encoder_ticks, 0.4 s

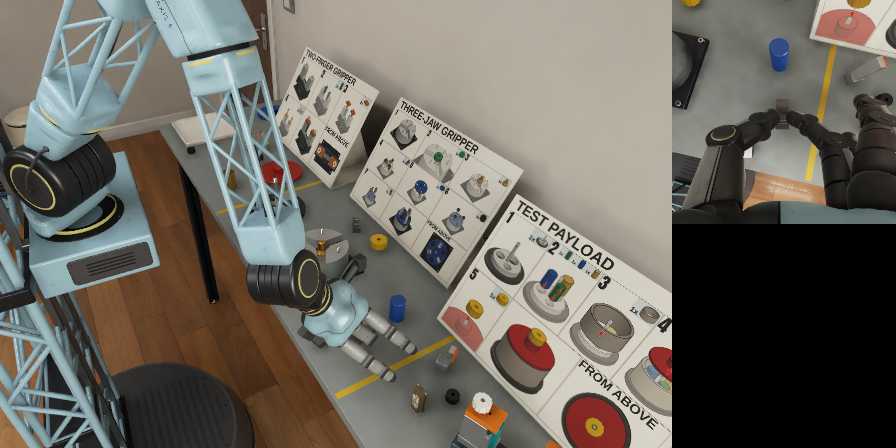R joints 47 33 -12 129 84 40 -58, 477 -377 66, 56 14 -82, 24 -97 0, 5, tips 0 -16 175, 30 98 175, 0 12 178, -30 99 175. Torso joints 537. Camera 157 -909 784, 36 71 -61, 90 -45 0
2583,2423,1908,3516,3003,2498,1389,5,0,-16,175,30,98,175,0,12,178,-30,99,175,537

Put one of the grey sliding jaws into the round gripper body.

2580,2413,1905,3516,2988,2501,1406,0,0,1,168,30,95,176,0,-15,164,-30,96,176,537
